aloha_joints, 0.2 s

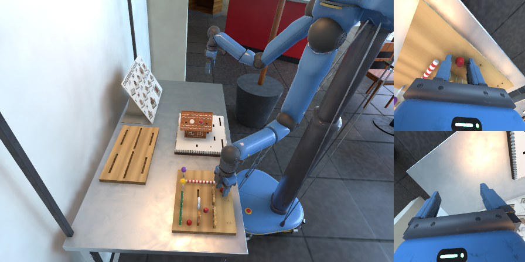R joints 4 28 88 0 -115 -4, 584 -255 239, 0 0 -100, 0 100 0, 94. L joints 53 -3 93 0 -89 -5, 278 482 35, 0 0 -100, -75 66 0, 38. Torso joints 840. Base. Camera 243 1095 872, 21 -73 -65, -94 -33 7
[0.929, -0.061, 1.617, -0.001, -1.558, -0.079, 0.40, 0.078, 0.484, 1.528, 0.000, -2.009, -0.078, 1.00, 0.840, 0.000, 0.000, 0.000]

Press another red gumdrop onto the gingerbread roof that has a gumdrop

[0.931, -0.061, 1.617, -0.001, -1.557, -0.080, 0.00, 0.078, 0.484, 1.528, 0.000, -2.009, -0.078, 1.00, 0.840, 0.000, 0.000, 0.000]
